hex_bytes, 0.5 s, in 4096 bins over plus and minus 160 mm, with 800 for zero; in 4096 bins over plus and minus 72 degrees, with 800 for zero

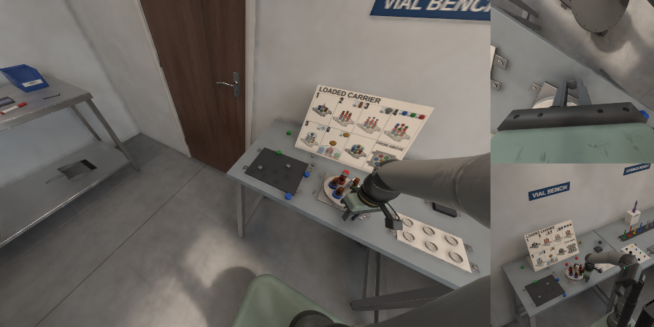R 354 527 252, 0 100 0, -99 0 -11, 17. Base. Camera 557, 0 72 69, 100 0 0

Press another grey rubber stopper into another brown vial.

5E16BE445800800800E94800800800
